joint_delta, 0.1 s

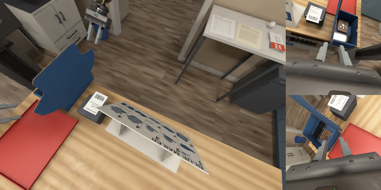R joints 119 49 -119 100 -37 29 -66, 589 -226 223, 21 63 -75, 71 -62 -33, 36. L joints 113 34 -118 69 -44 59 -118, 637 206 242, -6 -71 -71, -100 0 9, 33. Torso joints 753. Base. Camera 1047 -154 677, -13 41 -90, 90 42 7

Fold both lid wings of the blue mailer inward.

R490477488434517576386500 L500500500499500501500500 B500500500
